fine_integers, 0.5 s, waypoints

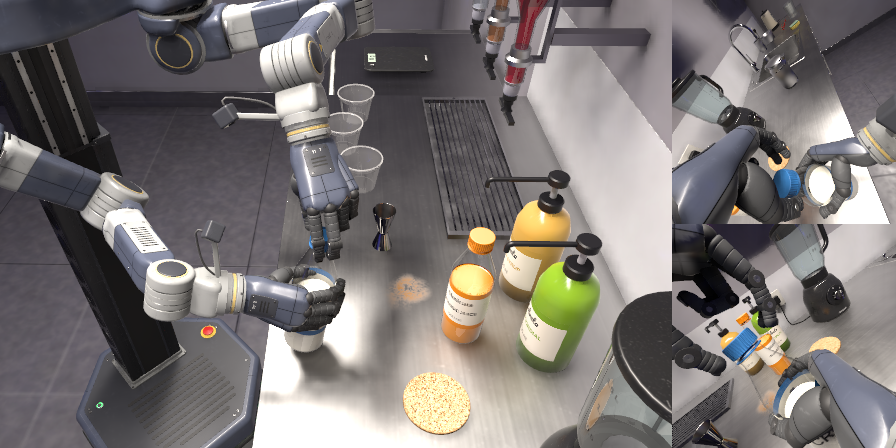R 534 141 111, -7 94 -34, 100 7 0, 31, tips 15 24 123, 21 71 124, 4 69 123, -13 71 121, -27 82 109. L 539 121 217, 2 1 -100, -91 40 -1, 50, tips 15 -14 124, 24 -79 126, 6 -79 126, -10 -40 66, -21 -40 59. Camera 962 -244 749, -54 51 -67, 69 72 0
53363,14057,11058,-14010,-15028,-9724,3113,1466,2377,12281,2075,7127,12387,418,6851,12294,-1253,7106,12065,-2713,8240,10941,53876,12094,21670,-17032,26125,-6,5010,1519,-1418,12432,2406,-7920,12582,635,-7935,12570,-1022,-3986,6570,-2149,-3954,5940

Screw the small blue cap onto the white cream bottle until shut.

53397,14047,10995,-13972,-15044,-9766,1651,1572,4377,11781,2053,6092,12276,420,6757,12243,-1250,6861,12005,-2638,8099,10906,54047,12082,21640,-20333,23591,45,4994,1505,-1408,12429,2406,-7938,12584,632,-7866,12541,-1024,-3977,6568,-2138,-3955,5949
